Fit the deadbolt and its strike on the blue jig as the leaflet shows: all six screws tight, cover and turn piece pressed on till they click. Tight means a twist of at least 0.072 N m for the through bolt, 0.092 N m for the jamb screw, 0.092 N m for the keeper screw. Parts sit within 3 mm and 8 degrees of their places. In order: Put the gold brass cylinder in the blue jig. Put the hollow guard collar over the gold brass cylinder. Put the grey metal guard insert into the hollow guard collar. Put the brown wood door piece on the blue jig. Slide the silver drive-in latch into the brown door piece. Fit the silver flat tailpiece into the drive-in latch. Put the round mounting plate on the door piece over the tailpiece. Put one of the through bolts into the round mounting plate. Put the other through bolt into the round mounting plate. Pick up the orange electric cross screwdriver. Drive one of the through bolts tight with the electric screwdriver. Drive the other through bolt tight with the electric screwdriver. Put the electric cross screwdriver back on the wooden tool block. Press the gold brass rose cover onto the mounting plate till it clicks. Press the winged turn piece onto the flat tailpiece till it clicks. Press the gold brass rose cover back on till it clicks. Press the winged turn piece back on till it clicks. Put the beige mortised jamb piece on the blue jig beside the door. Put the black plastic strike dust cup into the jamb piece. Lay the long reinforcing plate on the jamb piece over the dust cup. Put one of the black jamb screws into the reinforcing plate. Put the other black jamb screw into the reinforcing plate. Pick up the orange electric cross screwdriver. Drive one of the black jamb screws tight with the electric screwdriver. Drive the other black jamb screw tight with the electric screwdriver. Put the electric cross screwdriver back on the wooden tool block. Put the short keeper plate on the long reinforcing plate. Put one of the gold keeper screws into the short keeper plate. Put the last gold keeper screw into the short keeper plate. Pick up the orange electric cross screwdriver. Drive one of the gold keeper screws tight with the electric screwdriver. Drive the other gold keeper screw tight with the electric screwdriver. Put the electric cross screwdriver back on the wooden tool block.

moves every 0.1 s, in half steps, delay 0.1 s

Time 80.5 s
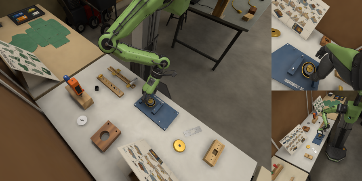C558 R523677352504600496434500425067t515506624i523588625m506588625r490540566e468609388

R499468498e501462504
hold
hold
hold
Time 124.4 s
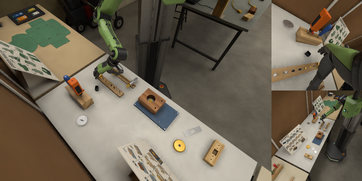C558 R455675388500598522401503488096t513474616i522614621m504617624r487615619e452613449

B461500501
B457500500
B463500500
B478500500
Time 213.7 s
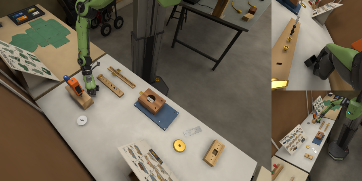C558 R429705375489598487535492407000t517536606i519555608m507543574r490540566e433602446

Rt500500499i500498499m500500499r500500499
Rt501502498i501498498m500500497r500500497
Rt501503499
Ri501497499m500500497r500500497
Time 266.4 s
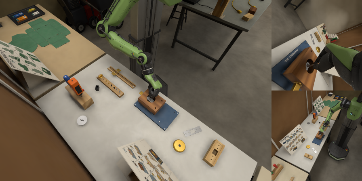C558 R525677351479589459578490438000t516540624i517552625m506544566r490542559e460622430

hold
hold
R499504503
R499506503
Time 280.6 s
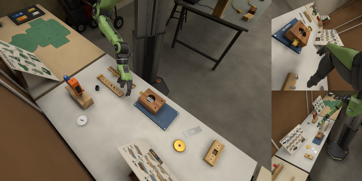C558 R482671363467589469553490416096t515488623i523606624m507607626r490540565e449614460

R499500503 B500500450
R497500503 B500500446
B500500454
B500500471
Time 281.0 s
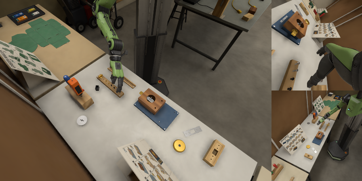C558 R468671371464589473542490410096t515488623i523606624m507607626r490540565e447614471

hold
R505500496
R503500497
hold
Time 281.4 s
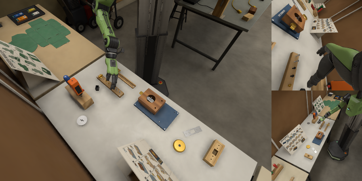C558 R463671374463589475537490408096t515488623i523606624m507607626r490540565e447614476

hold
hold
hold
hold
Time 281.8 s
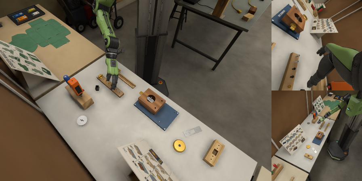C558 R463671374463589475538490408096t515488623i523606624m507607626r490540565e447614476

hold
hold
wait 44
R496500493500504500500t500510502i500492502m500493500
R489502485499508498500i500492502m500488500
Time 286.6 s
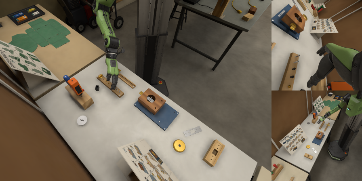C558 R463671374463589475538490408096t515488623i523606624m507607626r490540565e447614476

R481506474499512496500t500509501i500493501m500489500
R472508465501516496500t500505500i500496500m500496500
R465506456500522494500m500497500
R461504449499528492500i500497500
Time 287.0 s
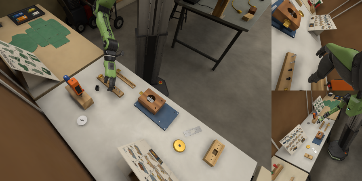C558 R459672370463590478530489405082t515499625i523596626m506595626r490540565e447616471

R457506444499530492500t500503500i500501500
R456508441499532492500t500509501i500498500m500496500r500501499
R456508441499532490500t500501500i500501500m500499500r500500501
R454506441499532490500t500497500i500498500m500501500
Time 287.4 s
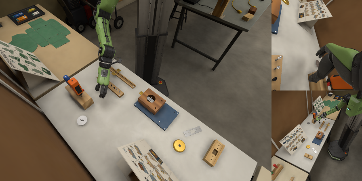C558 R450675357465593487505488401073t515505625i523594626m506591625r490540565e451620457

R455506443499532490500
R455504445499532490500
R456504449498532488500
R457504451498532488500
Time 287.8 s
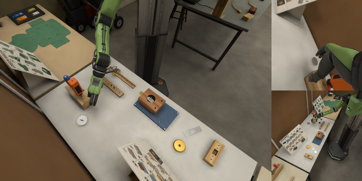C558 R441676346471595494481488402078t515501625i523593626m506593625r490540566e454620444

R457506451498532488500
R457504451498532488500
R458504453498532486500
R458502454498530486500
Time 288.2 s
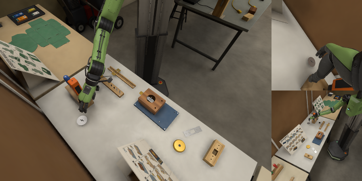C558 R433678336480598499458490410078t515501625i523593626m506593625r490540566e458618429

R460504460498530486500
R464504465498530486500
R468502470498528486500
R471500476498526486500
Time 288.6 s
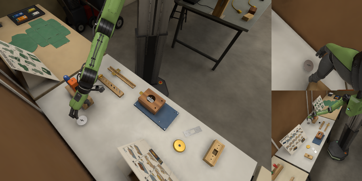C558 R426679327490600501439495421078t515501625i523593626m506593625r490540566e460612415

R477500482496522489500
R481500487497518490500
R486500494498514494500
R491498497499508496500
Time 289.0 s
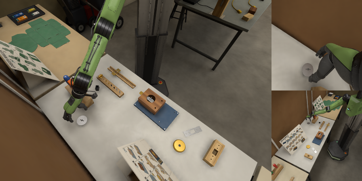C558 R422680324498600500428499431078t515501625i523593626m506593625r490540566e461607407

R496500499499504498500
hold
hold
hold
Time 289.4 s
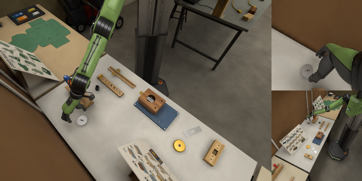C558 R421680323500600500425500434078t515501625i523593626m506593625r490540566e462605405

R500508500e500510500
R500524500e500524500
R500542500e501536496
R502554499e504538492
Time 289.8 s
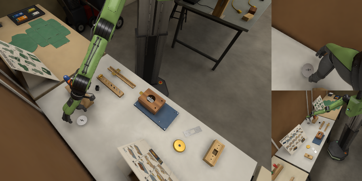C558 R421685323500600500425500434078t515501625i523593626m506593625r490540566e462609405

R502554499e504540492
R500546500e501542496
R500542500e499542498
R500538500e499544503
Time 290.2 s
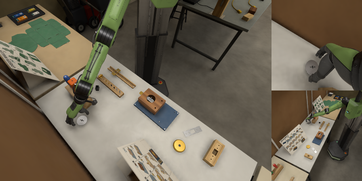C558 R421694323501600500425500433078t515501625i523593626m506593625r490540566e462616404

R502526499e496544508
hold
R500500500
hold
